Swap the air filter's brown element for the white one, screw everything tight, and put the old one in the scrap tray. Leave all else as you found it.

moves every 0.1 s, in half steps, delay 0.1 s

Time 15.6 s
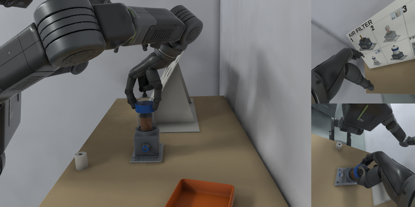C514 R488555454500600500407500538043t517518624i523576625m506577625r490540563l479539556e460505389 L471531577500600500403500477096t515512623i521394624m504394625r487393622l472396602e407542600

R496498501500386500500t500532491i499484497m500482495r500500497l500500498e522494581
R496498501498386501500t500528492i498486497m500485496l500500498e505472579
R496498501498386499500t499525494i498488498m500487497r500501497l500501498e484442579
R496498501498386499500t499522495i499490498m500488497r500501497l500501498e474438565
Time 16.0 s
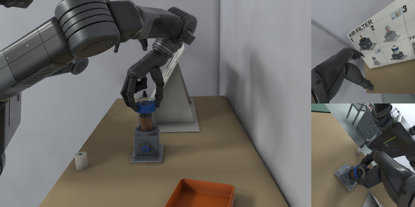C514 R488555454500600501407501462043t517518624i524576625m506576625r490540560l479540554e465503404 L471531577500600500403500477096t515512623i521394624m504394625r487393622l472396602e407542600

R496498499498386501500t498521496l500501498e478454541
R496498499498384501500t498520496i499491499m500489498r500501498e477462521
R496498499500386500500t498521496l500501499e467454509
R496498499500386500500t498524494i498490498m500488497r500501499l500501499
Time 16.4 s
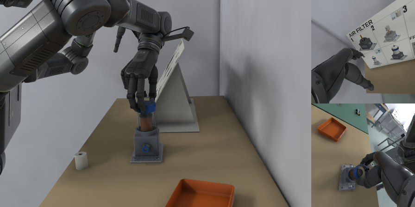C514 R488555454500600501461501408044t517517625i524576625m507576625r490541557l478541552e460493413 L471531577500600500403500477096t515512623i521394624m504394625r487393622l472396602e407542600

R496498499498386501500t498526494i499488498m499487497r499502499e475474470
R495498497498384499500
R495498497499384498500t499526494m499486496
R495498497500386500500e480504420
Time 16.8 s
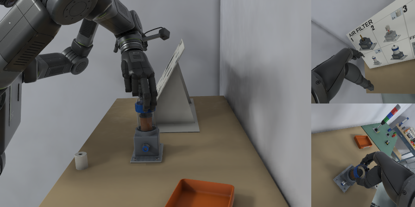C514 R488555454500600500537500407044t516518624i525576625m506577626r490543556l478542551e455487407 L471531577500600500403500477096t515512623i521394624m504394625r487393622l472396602e407542600

R495498497500386500500i498488498
R495498497500386500500
R497498497500386500500
R497498497500386500500
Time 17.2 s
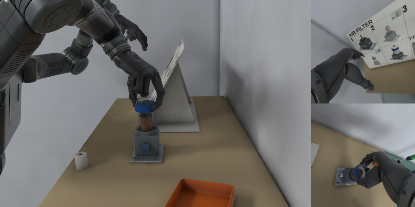C514 R488555454499600500591501459044t516518624i524576625m506577625r490543556l478542551e451490390 L471531577500600500403500477096t515512623i521394624m504394625r487393622l472396602e407542600

R496498495501386498500
R496498495501384498500
R496498495502388499500t498525494e472570421
R499498496500394500500
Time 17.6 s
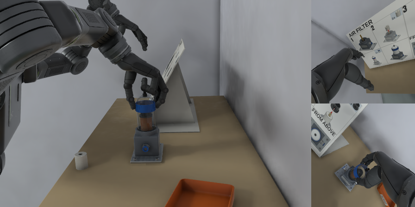C514 R487555454500600500593500536044t516518624i524576625m506577625r490543556l478542551e447504370 L471531577500600500403500477096t515512623i521394624m504394625r487393622l472396602e407542600

R499498496501410498500t498517497i499492499m500491498
R499498496501448498500t500504500i500498500m500498500
Rt501499500i500501500m500501500
Rt500499500i500501500m500501500
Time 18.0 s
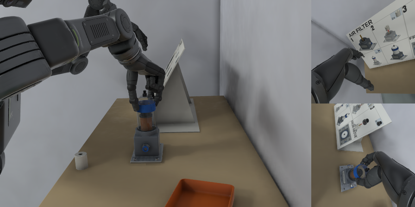C514 R487555454500600500565500576045t516517625i524577626m506578626r490543556l478542551e445513362 L471531577500600500403500477096t515512623i521394624m504394625r487393622l472396602e407542600

Rt500498500i500502500m500502500
Rt499498500i500502500m500502500
Rt499493500i499507500m500507500r500499502l500499501
Ri499507500r501497503l501497503
Ri500505500m500504500r500498506l500499504
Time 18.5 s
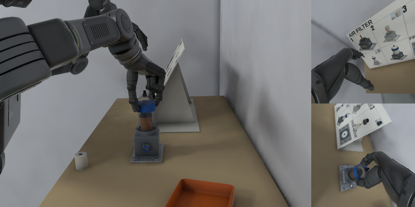C514 R487555454500600500565500576052t516513625i524580626m506581626r490543556l478542551e445513362 L471531577500600500403500477096t515512623i521394624m504394625r487393622l472396602e407542600

R498498501500502500500t499498500r500499504l501498504
R498498501500528500500r500500503l501499506
R498498499500564500500r500500502l501499504e501464520
R496498499500590500500r500500502l500500503
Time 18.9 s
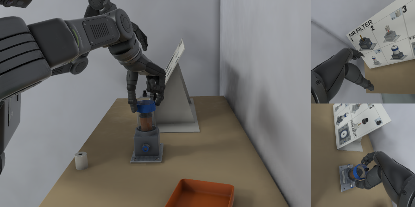C514 R488555454500600500570500572062t515508625i524585626m506585626r490540562l478539556e445512362 L471531577500600500403500477096t515512623i521394624m504394625r487393622l472396602e407542600

R498496501500602500500r500500502
R499496502500610500500r500500502l500500501e527428582
R500498500500616500500r500500502
R500498500499618498500r500500502e526428609
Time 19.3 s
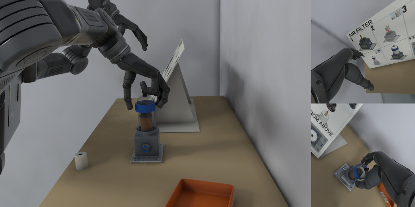C514 R487555454499600500599501513062t515508625i524585626m506585626r490540564l478539559e448501372 L471531577500600500403500477096t515512623i521394624m504394625r487393622l472396602e407542600

R498498499500618500500
R498498499498616501500
R498500499499618502500e525476605
R498500499498618501500
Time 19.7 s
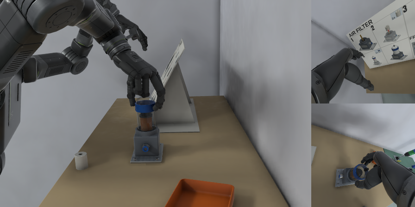C514 R487555454500600501577500436062t515508625i524585626m506585626r490540566l478539559e453490394 L471531577500600500403500477096t515512623i521394624m504394625r487393622l472396602e407542600

R498498499500618500500
R498500499501618502500e520508565
R498498499501616502500
R498498499500616500500
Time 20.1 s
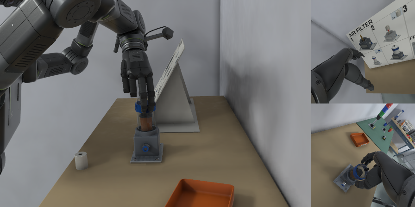C514 R487555454500600501506501400062t515508625i524585626m506585626r490540566l478539560e456489410 L471531577500600500403500477096t515512623i521394624m504394625r487393622l472396602e407542600

R499498496500616500500e516518520
R499500496500616500500
R499498496500616500500
R499498496502616499500
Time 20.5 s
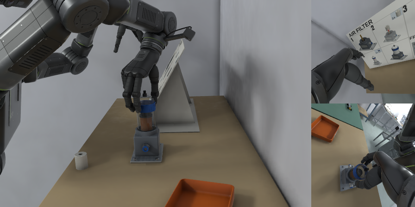C514 R487555454500600500432500426062t515508625i524585626m506585626r490540566l478539560e459492414 L471531577500600500403500477096t515512623i521394624m504394625r487393622l472396602e407542600

R499498496502616499500e504518445
R497498497502618499500e503528420
R497500497502616499500e498538401
R497498497502616499500e487536394
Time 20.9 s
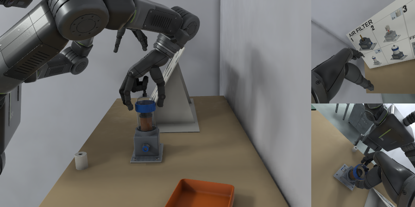C514 R487555454501600499400501499062t515508625i524585626m506585626r490540566l478539560e460496404 L471531577500600500403500477096t515512623i521394624m504394625r487393622l472396602e407542600

R499498496502616499500e474534391
R498496499502608499500t500503500i500497500m500496500
R498498499502584499500t500508500i500491500m500490500e465514427
R498496499502554499500t500511500i500489500m500488500e478516450
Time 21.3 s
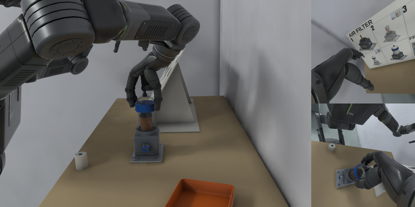C514 R488555454500600499429500571061t515509625i524585626m506585626r490540566l478539560e456501384 L471531577500600500403500477096t515512623i521394624m504394625r487393622l472396602e407542600

R498498501502528499500t500510500i500494500m500494500
R498498499501500498500t500498500m500500499
R498500499501454498500t501510499i499494499m500493498r500500499l501500499
R498500499499412498500t502525494i498486497m500485495r500500497l501501498
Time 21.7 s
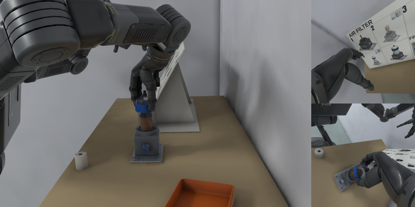C514 R487555454500600500448500585048t515515625i524577626m506578626r490540566l478539560e453503377 L471531577500600500403500477096t515512623i521394624m504394625r487393622l472396602e407542600

R500498500500390500500t504540487i498479495m500478493l501500497
R500498500500386500500m500480493r500500497e544500594
R498498499500388500500t503538488i498479495m500479493r500500497l500500498
R496498499498388499500t502535489i497480495l501500498
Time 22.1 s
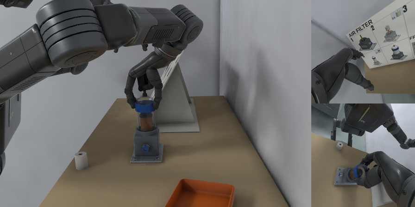C514 R488555454500600501406500534044t516517624i525576625m506576625r490540563l479539557e462505391 L471531577500600500403500477096t515512623i521394624m504394625r487393622l472396602e407542600

R496498499498386499500t501532491i497482496m499482495r500500497l501501498e512480580
R498498501498386499500t501528493i498485497m499485496l500501498e490446584
R498498499498388499500t500524495i499487498m500487497r500501497l500500498e474432571
R498498499498388501500t500521495i499488498m500489497l500500498e475450546
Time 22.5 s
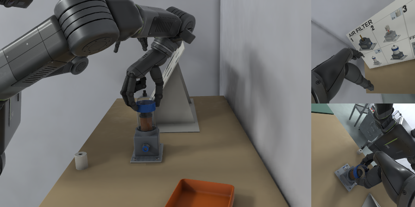C514 R487555454500600501409501458044t516516625i524575625m506575625r490540560l479540554e464501407 L471531577500600500403500477096t515512623i521394624m504394625r487393622l472396602e407542600

R498498499500386500500t499519496i499489498m500490497r500501498l500501498e478462525
R498498501500386500500t499518497i498490499m500490498r500501498e474462509
R498498499499386498500t499521496i498489498m500489497l500501499e466456497
R496498499499386498500t499526494i498487497m500487496r499501499l500501499
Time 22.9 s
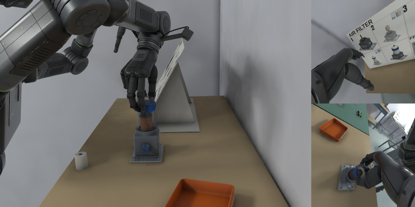C514 R488555454499600501464500407045t516516624i525576625m506575625r490541557l479541552e459491413 L471531577500600500403500477096t515512623i521394624m504394625r487393622l472396602e407542600

R496498499499386498500i498486497r499501499e475480455
R496498499500386500500t499527494m500486496
R496498499502386499500t499528493i498485497r500501499
R496498499502386499500m500485496
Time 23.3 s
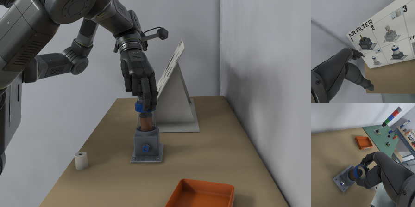C514 R488555454500600500540500408044t516516624i524576625m506575625r490542556l478542551e454487405 L471531577500600500403500477096t515512623i521394624m504394625r487393622l472396602e407542600

R496498499502386499500
R496498499502386499500
R495498497502386499500
R495498497502386499500t501526494i499486497m500486496e470562392
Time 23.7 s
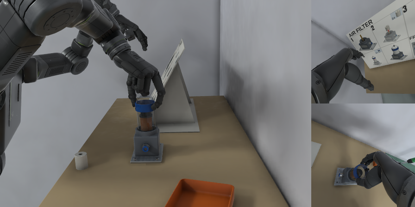C514 R488555454499600500593501464044t515516624i524576625m506576626r490543556l478542551e451493386 L471531577500600500403500477096t515512623i521394624m504394625r487393622l472396602e407542600

R495498497502386499500
R495498497502388499500t500525495i498487498
R495498497502392499500t500524495i498487498
R495498497502402499500t500523495m500487497e486552458
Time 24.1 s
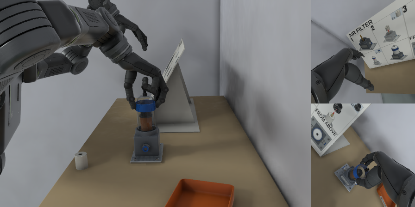C514 R488554454499600499592501539044t515517624i525576625m506576626r490543556l478542551e446506367 L471531577500600500403500477096t515512623i521394624m504394625r487393622l472396602e407542600

R497494497502434499500
R498490499
R498490499
R496492499t502522496i498488498
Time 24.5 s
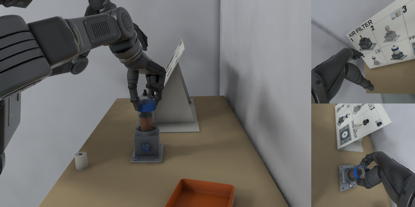C514 R488554454500600499564500577044t514516624i524576625m506576626r490543556l478542551e444513362 L471531577500600500403500477096t515512623i521394624m504394625r487393622l472396602e407542600

hold
hold
Rm500488497
R498486499500510500500
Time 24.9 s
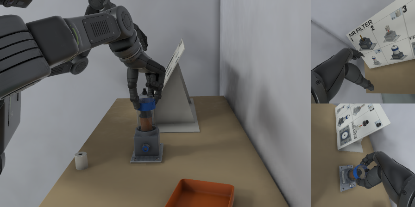C514 R487553454500600500564500577045t514516624i524575625m506576626r490543556l478542551e444513362 L471531577500600500403500477096t515512623i521394624m504394625r487393622l472396602e407542600

R498460499500534500500
R496432501500556500500
R495410504500572500500e492424539
R485412514500580500500e491408558
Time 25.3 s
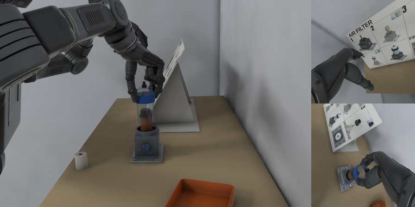C514 R487547454500600500578500562045t514516624i524575625m506576626r490543556l478542551e444508364 L471531577500600500403500477096t515512623i521394624m504394625r487393622l472396602e407542600

R464432537500586500500t503522496e499400585
R446462559498590501500e515408614
R437486571498594501500e513410639
R439512571500598500500e505418654
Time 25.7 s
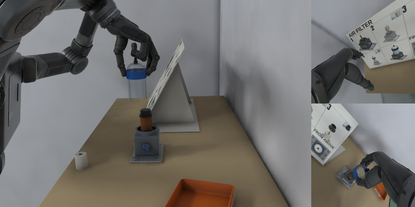C514 R481533460500600501600500509045t515516625i524575625m506575626r490543556l478542551e443490379 L471530577500600500403500477096t515512623i521394624m504394625r487393622l472396602e407542600

R446542560500598500500e501438655
R456566545500598500500e507464647
R469584529501598502500e516492633
R480592518500598500500e524512616
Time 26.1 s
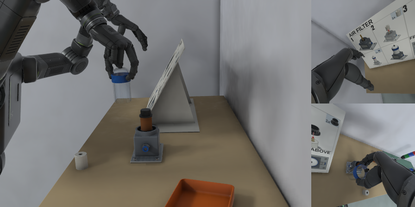C514 R471540473500600500583500445045t515516625i524575625m506575626r490543556l478542551e444477409 L471531577500600500403500477096t515512623i521394624m504394625r487393622l472396602e407542600

R488596509500594500500e529528598
R493592506500588500500e532538578
R494584502502584499500e533542559
R496570499502578499500t501513498i499494499m500494498e531540543
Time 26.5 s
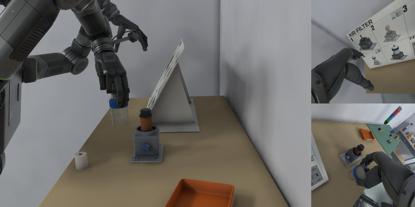C514 R468560476500600500532499405045t515516625i524575625m506575626r490543556l478542551e449481429 L471531577500600500403500477096t515512623i521394624m504394625r487393622l472396602e407542600

R498550499502572499500t500501500i500499500m500499500e528536526
R499530498502554501500t500499500i500501500m500501500e527534509
R499512498501530502500t500499500i500502500m500502500e519522501
Rt500499500i500502500m500502500e508510500
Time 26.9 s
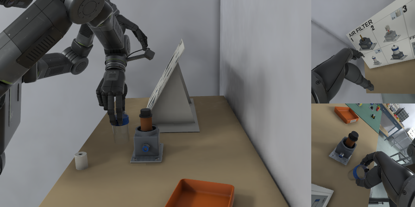C514 R467571476500600500484500401047t515514625i524576626m506576626r490543556l478542551e455488435 L471531577500600500403500477096t515512623i521394624m504394625r487393622l472396602e407542600

Rt500498500i500503500m500503500
Rt500493500i500507500m500508500r500499502l500499501
Rt500491500i500510500m500510500r500498506l500499503
Rt500494500r500499505
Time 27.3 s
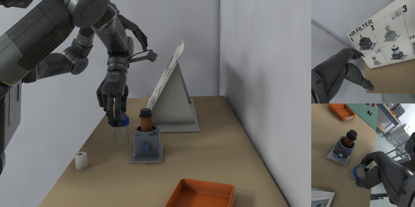C514 R467571476500600500480500402054t515511625i524580626m506580626r490543556l478542551e456490435 L471531577500600500403500477096t515512623i521394624m504394625r487393622l472396602e407542600

R499498496r500499503l501498506
R501498496r500498503l500499503
Rr500498504l500500503
R499498496l500500502
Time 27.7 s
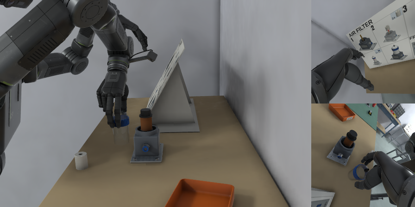C514 R468571476500600500480500402068t515505625i524588626m506588626r490541561l478539557e456489435 L471531577500600500403500477096t515512623i521394624m504394625r487393622l472396602e407542600

Rt500501500l501499503
Rr500501501l501499502
R499496498501502498500r500501501
R499478498499522498500r500501501
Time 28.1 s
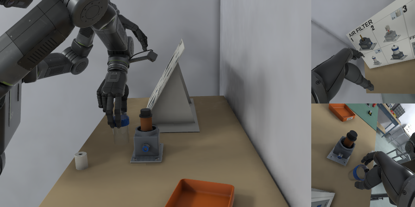C514 R468571476500600500480500402067t515506625i524588626m506588626r490540565l479539559e456489434 L471531577500600500403500477096t515512623i521394624m504394625r487393622l472396602e407542600

R497456497500546500500
R499440498500566500500
R499438496502574499500e506500469
R502440493502580499500e512506461
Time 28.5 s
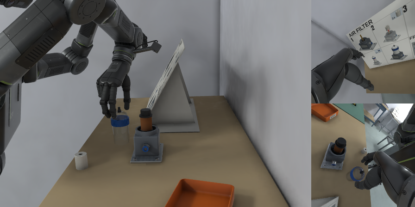C514 R468563476501600500449500414067t515506625i524588626m506588626r490540566l479539559e455488433 L471531577500600500403500477096t515512623i521394624m504394625r487393622l472396602e407542600

R507444488501584502500e517514448
R518454476501590502500e519520435
R527468463501594502500t500501500i499498500m500498500e516518421
R535478455500596500500t500507500i499493500m500492500e504510416
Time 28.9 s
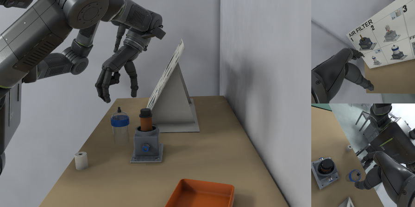C514 R470553473500600500409500458067t515506625i524588626m506588626r490540566l479539559e458490422 L471531577500600500403500477096t515512623i521394624m504394625r487393622l472396602e407542600

R537484453500596500500t500511500i500489500m500489500e497510414
R539488452500596500500i500495500m500495499e496522404
R539492452502594499500t500503500i500495500m500495499e495528398
R539496452502592499500t500503500e488532397
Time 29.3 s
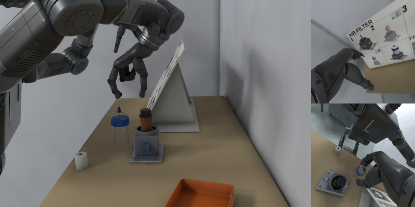C514 R478550464500600500403500524048t515516625i524579626m506579625r490540566l479539559e458492404 L471531577500600500403500477096t515512623i521394624m504394625r487393622l472396602e407542600

R537500453500590500500t500504499i500496499m500495499e480530404
R532514458500584500500t500500499i500499500m500499500e478536411
R528526465500580500500t500501500e477540417
R517538479500572500500t500499500e476538428
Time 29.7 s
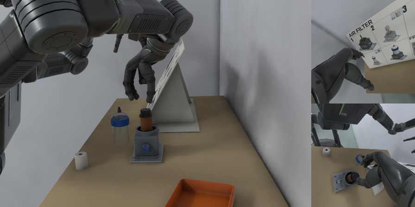C514 R486552456500600500434500575043t515518624i524576625m506575625r490540566l479539559e455499384 L471531577500600500403500477096t515512623i521394624m504394625r487393622l472396602e407542600

R506538490500564500500e476528444
R498526499499540498500e484518465
R498510501501518498500
hold
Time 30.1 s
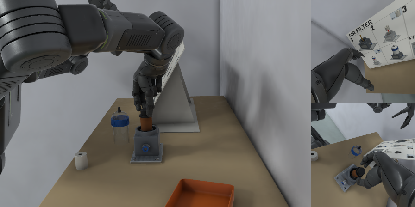C514 R488558454500600500466500594044t515517624i524577626m506576625r490540566l479539559e451505373 L471530577500600500403500477096t515512623i521394624m504394625r487393622l472396602e407542600

R498498499500500500500
hold
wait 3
R496498501
hold
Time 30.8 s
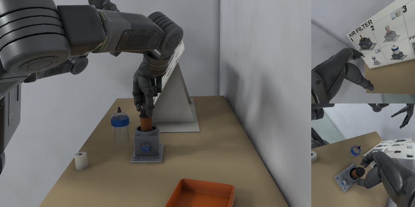C514 R488558454500600500467500594044t515517624i524577626m506576625r490540566l479539559e450505372 L471531577500600500403500477096t515512623i521394624m504394625r487393622l472396602e407542600

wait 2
R500498500500498500500t500505500i500495500m500495500
R500498500500496500500t500511500i500489500m500490500
R498498501500494500500t500511500i500487500m500488500
R498498501500486500500t500510500i500491500m500490500
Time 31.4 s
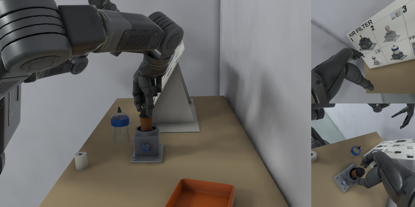C514 R488558454500600500465500594036t515521624i524572626m506572625r490540566l479539559e451505373 L471531577500600500403500477096t515512623i521394624m504394625r487393622l472396602e407542600

R498498499500452500500t500503500i500494500m500495500
R499498498500414500500t500504499i500496499m500498499
R500500500500390500500t501518494i498489497m500491496r500500498l500501498
R500500500500384500500t503530487i497484493m499485492r500500497l501500497e555508595
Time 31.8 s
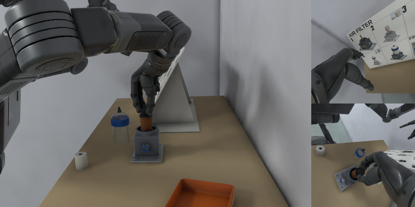C514 R487558454500600500438500579021t516528624i524564626m506564626r490540566l479539559e456507378 L471530577500600500403500477096t515512623i521394624m504394625r487393622l472396602e407542600

R498498501500384500500m499486493
R496498501498384499500t502528489i498483494m499485494r500500497l501501497
R496498501498384499500r500500497l501500498e525496582
R496498501498384499500t500527490i498484495m501486495l500500498e507470579
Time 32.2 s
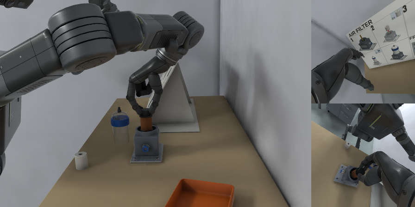C514 R488558454500600501401500511017t517531623i523562625m505563624r490540563l479539556e465509396 L471531577500600500403500477096t515512623i521394624m504394625r487393622l472396602e407542600

R496498501498384501500t500525490i497486495m501488495r500500497l500500498e490446575
R496498501498384499500t499522492i497488496m501490496l500500498e480440564
R498498499499384498500t499519494i497490497m500491497r500501497l500501498e473440547
R498498499499384498500t498517495i498491497m500492497l500501498e470446525
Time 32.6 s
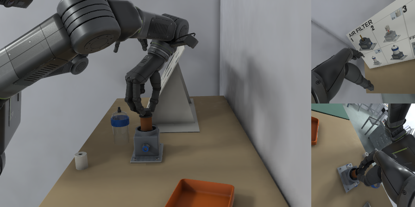C514 R488558454500600500423500436017t517530624i524562625m506562625r490540559l479540554e464500410 L471531577500600500403500477096t515512623i521394624m504394625r487393622l472396602e407542600

R498498499500386500500t498515495m500492497e466448511
R498498499500384500500t498514496i499492497m500493497r500501499e468458490
R498498499499384498500l500501499
R498498499499382498500r499501499
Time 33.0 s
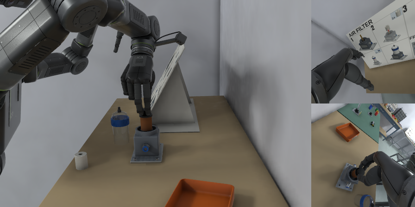C514 R488558454499600500492500400018t516529624i524562625m507563625r490541557l479541552e458490412 L471531577500600500403500477096t515512623i521394624m504394625r487393622l472396602e407542600

R498498499501384498500t499515496r499501499e479494431
R498498499502384499500t499517495i498491497m499491496
R495498497502384499500r500502499
R497500497501382498500
